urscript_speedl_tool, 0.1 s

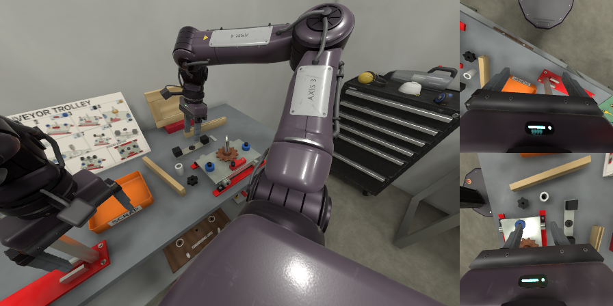R -142 335 472, -17 98 -14, -63 0 78, 58. L -252 315 115, 0 100 0, -46 0 -89, 110. Camera 537, 0 68 74, 100 0 0

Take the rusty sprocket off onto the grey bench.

speedl(in_tool([-0.179, -0.081, -0.055, 0.02, 0.47, 0.00]), a=5) # right
rq_move(121) # right
speedl(in_tool([0.000, -0.001, 0.000, 0.00, 0.00, 0.00]), a=5) # left
rq_move(0) # left
